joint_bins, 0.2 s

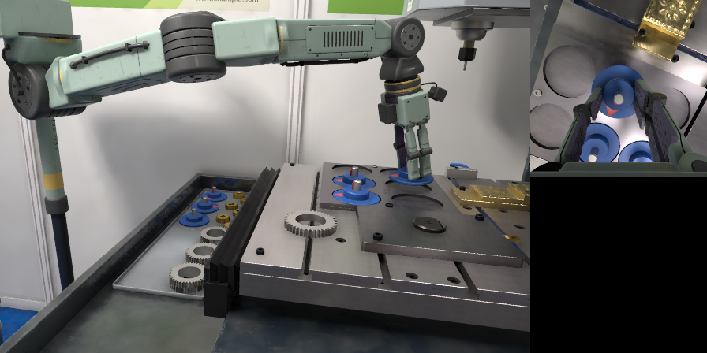R joints 23 105 -96 54 -77 79 8, 948 70 906, 25 10 -96, 38 -93 0, 45. Torso joints 604. Base. Camera 775 -747 1111, -14 95 -29, 99 16 4

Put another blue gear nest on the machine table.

129 126 127 130 127 126 129 73 128 128 128 128
